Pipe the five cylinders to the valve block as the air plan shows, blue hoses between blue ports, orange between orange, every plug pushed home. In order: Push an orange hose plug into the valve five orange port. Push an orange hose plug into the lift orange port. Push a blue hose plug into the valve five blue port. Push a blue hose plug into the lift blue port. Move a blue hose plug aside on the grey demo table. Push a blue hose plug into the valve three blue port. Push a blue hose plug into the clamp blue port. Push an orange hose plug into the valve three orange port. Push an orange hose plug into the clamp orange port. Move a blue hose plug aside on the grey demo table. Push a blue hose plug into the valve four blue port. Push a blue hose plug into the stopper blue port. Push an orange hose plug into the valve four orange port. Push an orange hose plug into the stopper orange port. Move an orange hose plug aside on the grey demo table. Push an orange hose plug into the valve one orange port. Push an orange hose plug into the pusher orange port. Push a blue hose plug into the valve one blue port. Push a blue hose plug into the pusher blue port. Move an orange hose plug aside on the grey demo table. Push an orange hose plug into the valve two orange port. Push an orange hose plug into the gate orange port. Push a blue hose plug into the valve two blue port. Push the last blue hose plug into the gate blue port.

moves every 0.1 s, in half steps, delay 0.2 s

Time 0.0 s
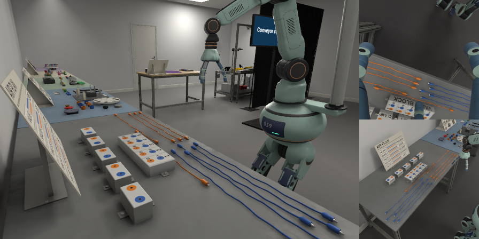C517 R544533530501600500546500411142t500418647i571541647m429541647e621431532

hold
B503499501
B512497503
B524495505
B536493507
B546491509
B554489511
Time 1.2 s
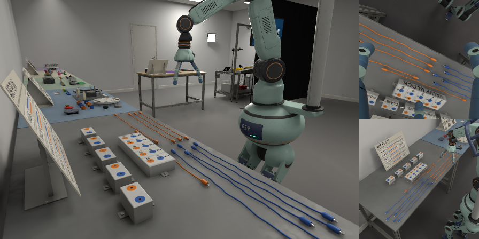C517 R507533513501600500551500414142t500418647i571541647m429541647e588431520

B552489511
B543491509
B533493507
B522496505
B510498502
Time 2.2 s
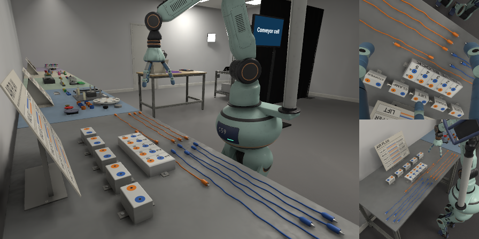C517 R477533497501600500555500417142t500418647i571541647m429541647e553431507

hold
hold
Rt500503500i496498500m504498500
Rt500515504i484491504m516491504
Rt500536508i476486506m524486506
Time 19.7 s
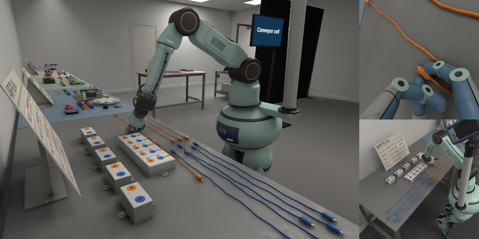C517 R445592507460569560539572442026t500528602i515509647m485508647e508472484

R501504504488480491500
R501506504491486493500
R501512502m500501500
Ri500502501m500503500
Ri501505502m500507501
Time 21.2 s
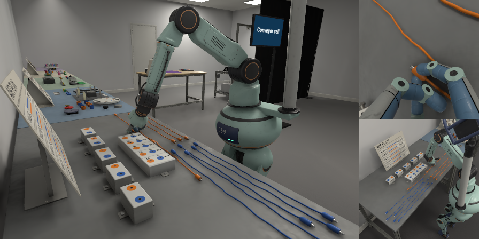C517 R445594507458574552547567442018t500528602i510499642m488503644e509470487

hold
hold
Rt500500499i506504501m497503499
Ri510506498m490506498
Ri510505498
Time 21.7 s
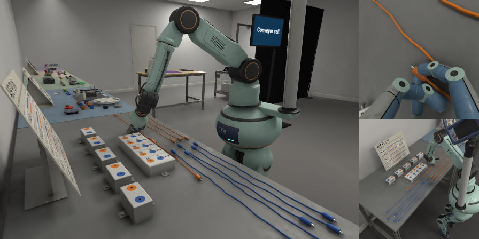C517 R445594507458574552547567442018t500528602i510500642m488502644e509470487

Rt500500501i511506499m490506499
Ri505503502m489508502
Ri500501503m490508505
Rm497505505
Ri497499501m506502504
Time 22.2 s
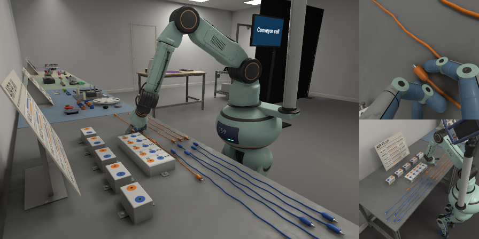C517 R445594507458574552547567442033t500528602i522506641m479507641e509470487

Rm512500502
Ri499500500m514501501
Rm512502501
Ri500501500m505505501
Ri500502500m495507502
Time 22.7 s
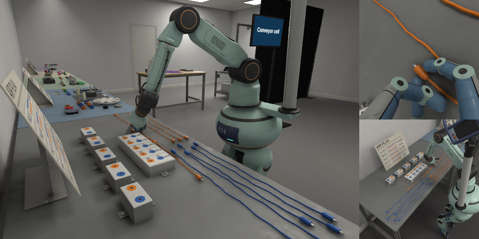C517 R445594507457574552547567442025t500528602i519505643m487504644e509470487

Rm488507500
R500498500i501503501m489503499
R507474491i502503502m487501498
R515450482i502501501m485502499
R528448471i498500501m497501503
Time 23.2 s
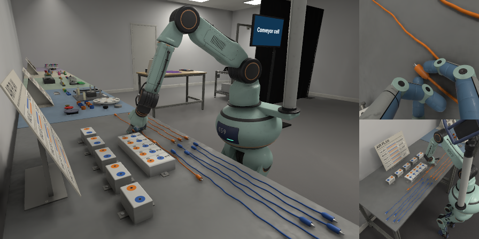C517 R445594507458574552547567442027t500528602i519506643m485506642e509470487

R529468468i496500502m506501504
R515488482500500500500i496501502m511500503
Rm508500502
Ri498501501
R505496496m502501501
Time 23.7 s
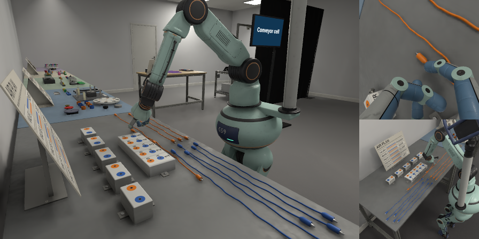C517 R450584501457574552547567443029t500528602i517508646m481508645e516462485

R518486480
R526482471
R517488481
hold
R500502500
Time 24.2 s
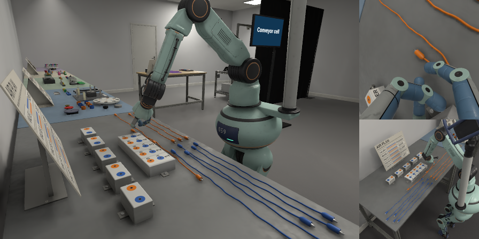C517 R453582497457574552547567443026t500528602i515509647m485509647e519459483

hold
R496504506
R480516527500498500500
R466528547500496500500
R460532553500496500500
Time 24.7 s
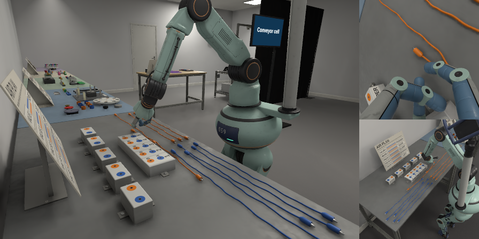C517 R454582497457574552547567442026t500528602i515509647m485509647e519459483

R464532547
R480530527
R495528508
R502526499
R502522499
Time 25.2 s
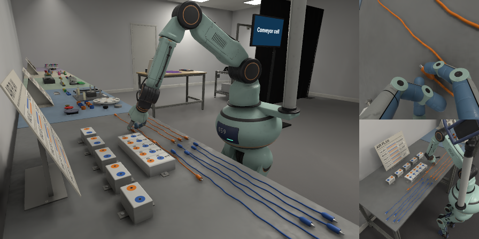C517 R445590508456574551549567444026t500528602i515509647m485509647e511466488

R500514500
Ri500504501m499504501
Ri501508503m498508503
Ri501513504m497512504
Ri501516504m496516504
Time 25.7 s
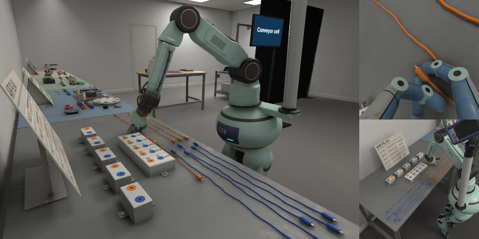C517 R446594508456574551548567444023t500528602i515505645m486505645e509469488

Ri485500497m513500497
Ri478492487m521491487
Ri481492487
Ri483497489m518496489
Ri484500492m518500491
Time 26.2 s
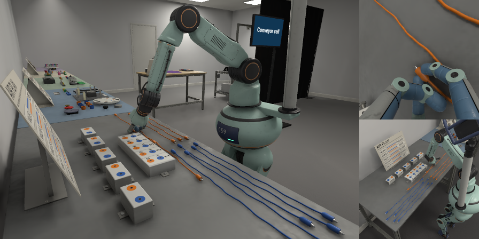C517 R446594508456574551548567444019t500528602i511504645m488504645e509469488

hold
hold
hold
hold
hold
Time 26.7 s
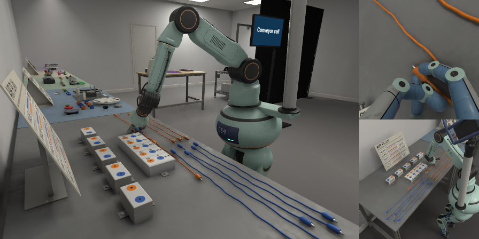C517 R445595508456574551548567444018t500528602i511501644m488501644e509469488

Ri484496492m516496492
Ri480494487m521493486
hold
Rm520495487
Ri480498488m520498488
Ri481499489
hold
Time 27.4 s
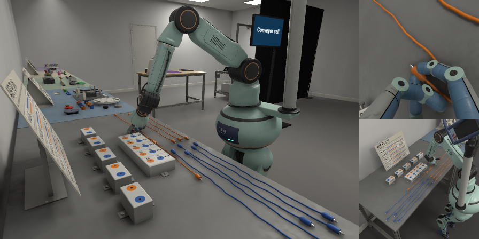C517 R445595508456574551548567444018t500528602i511498642m489498642e509469488

hold
hold
R500472500
R500444500497500497500
R501434497486500486500
R499434496474500475500
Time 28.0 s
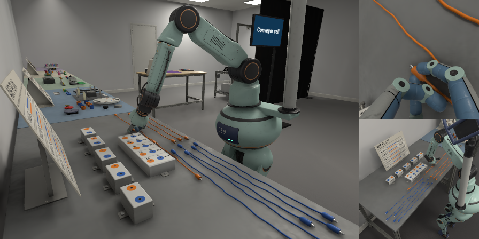C517 R445592508456574551548567444018t500528602i511498642m489498642e510468488

R493434492466500470500
R491442480463502469500
R492452467463502469500
R494458460462500467500
R495460451453500460500
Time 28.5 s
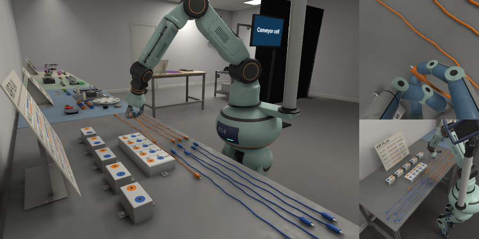C517 R446576506474591531559541430018t500528602i511498642m489498642e519454498

R494462432443502450500
R490466414435502445500
R492470407432500442500
R494482408432500442500
R498498407432500442500
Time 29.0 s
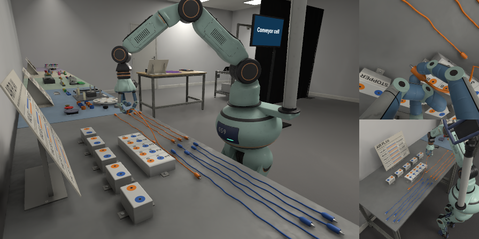C517 R445565488512598486562482424018t500528602i511498642m489498642e512459504

R503526422442502451500
R510554445455502463500
R514564467470502477500
R512560481
R509542490
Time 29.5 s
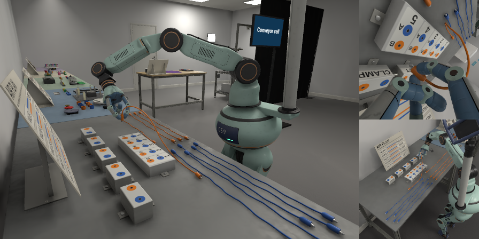C517 R445567466549564441540423450018t500528602i511498642m489498642e494490508

R505518496
hold
hold
hold
hold
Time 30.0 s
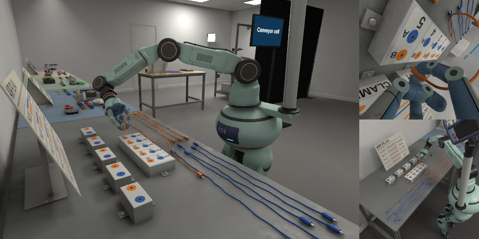C517 R447575463551558437537419455018t500528602i511498642m489498642e492497507

hold
R502518499499500498500
R504534499499500496500
R504526499499500496500
hold
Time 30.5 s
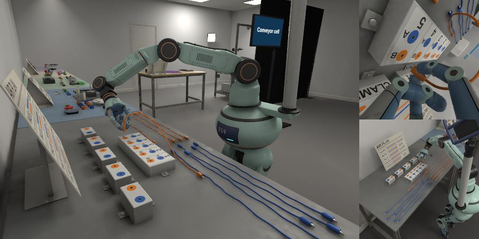C517 R448577463551558437536419455018t500528602i511498642m489498642e492499507

hold
hold
hold
R498504501
R498508501
